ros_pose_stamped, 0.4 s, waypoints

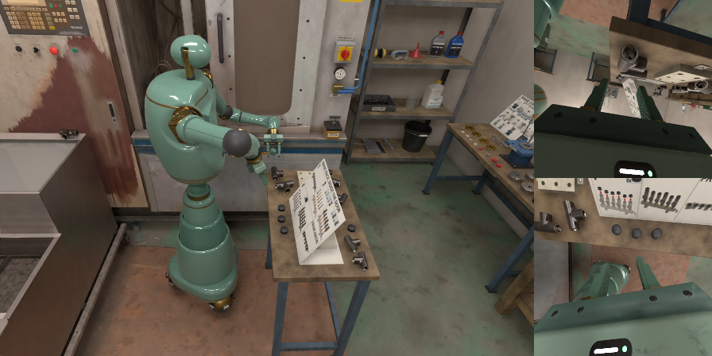R 342 -196 1095, 32 11 -94, 33 -94 0, 46. L 413 219 957, 2 -84 -54, 100 2 0, 50. Base. Camera 293 -1363 1991, 4 79 -61, 100 -3 3
right_pose: {position: {x: 0.3415, y: -0.1965, z: 1.0954}, orientation: {x: -0.971, y: -0.167, z: -0.171, w: 0.029}}
right_gripper: {position: 0.0456}
left_pose: {position: {x: 0.4133, y: 0.2188, z: 0.9568}, orientation: {x: 0.613, y: 0.628, z: -0.334, w: 0.342}}
left_gripper: {position: 0.0505}
base: {forward: 0.0000, left: 0.0000, turn_left: 0.000}

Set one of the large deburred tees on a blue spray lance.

right_pose: {position: {x: 0.3413, y: -0.1967, z: 1.0953}, orientation: {x: -0.971, y: -0.167, z: -0.171, w: 0.029}}
left_pose: {position: {x: 0.4162, y: 0.2135, z: 0.9173}, orientation: {x: 0.614, y: 0.629, z: -0.333, w: 0.343}}
base: {forward: 0.0000, left: -0.0001, turn_left: 0.000}
